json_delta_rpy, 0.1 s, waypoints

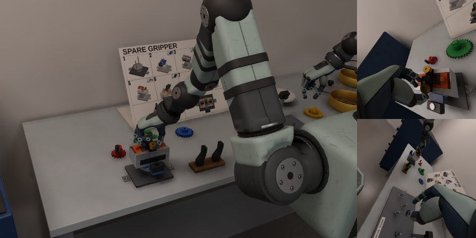R 430 -277 1019, 0 -1 -100, 42 91 -1, 10, tips 12 23 104, 12 56 105, 5 37 62, -8 34 55. L 472 268 948, 0 -2 -100, -70 -71 1, 26, tips 13 -18 104, 20 -59 105, 4 -55 104, -9 -33 55. Base. Camera -290 611 1520, 75 -42 -51, -46 -89 6

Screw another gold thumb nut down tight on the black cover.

{"right": {"position": {"x": 0.1, "y": -2.2, "z": -0.8}, "rotation": {"roll": 0.3, "pitch": 0.0, "yaw": -0.1}, "grip": 0.14, "thumb": {"thumb_x": 0.1, "thumb_y": -0.2, "thumb_z": 0.0}, "index": {"index_x": -0.1, "index_y": 0.7, "index_z": 0.0}, "middle": {"middle_x": -0.1, "middle_y": 0.1, "middle_z": 0.2}, "ring": {"ring_x": 0.0, "ring_y": 0.0, "ring_z": 0.1}}, "left": {"position": {"x": 0.6, "y": -3.5, "z": -0.4}, "rotation": {"roll": 0.7, "pitch": 0.1, "yaw": 16.1}, "grip": 0.34, "thumb": {"thumb_x": -0.1, "thumb_y": -0.1, "thumb_z": 0.0}, "index": {"index_x": 0.0, "index_y": 0.6, "index_z": 0.0}, "middle": {"middle_x": 1.1, "middle_y": -3.1, "middle_z": 1.4}, "ring": {"ring_x": 0.0, "ring_y": 0.0, "ring_z": 0.1}}, "base": {"forward": -0.1, "left": 0.5, "turn_left": 0.0}}
